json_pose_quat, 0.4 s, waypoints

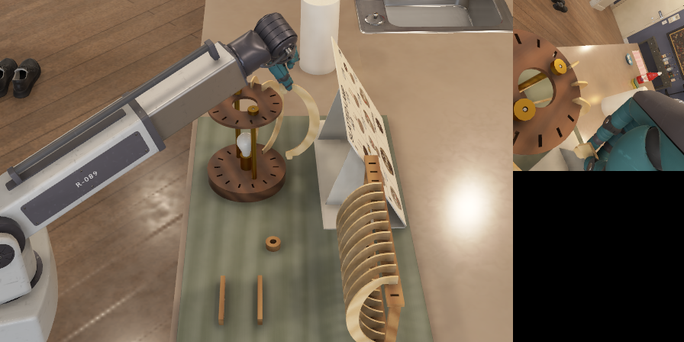R 712 273 1225, 37 -2 -93, -3 100 -3, 0, tips 15 41 122, 23 58 122, 6 54 123, -8 29 64, -17 31 56. Base. Camera 277 -1150 2233, 19 74 -65, 97 -26 -1
{"arm": {"position": [0.712, 0.273, 1.225], "rotation": [0.187, -0.016, 0.982, -0.013], "gripper": 0.000, "thumb": [0.015, 0.041, 0.122], "index": [0.023, 0.058, 0.122], "middle": [0.006, 0.054, 0.123], "ring": [-0.008, 0.029, 0.064], "little": [-0.017, 0.031, 0.056]}, "base": [0.000, 0.000, 0.000]}

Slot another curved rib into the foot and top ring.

{"arm": {"position": [0.720, 0.326, 1.205], "rotation": [0.166, -0.149, 0.975, 0.018], "thumb": [0.013, 0.050, 0.118], "index": [0.022, 0.055, 0.121], "middle": [0.006, 0.046, 0.119], "ring": [-0.008, 0.029, 0.063], "little": [-0.016, 0.031, 0.057]}}
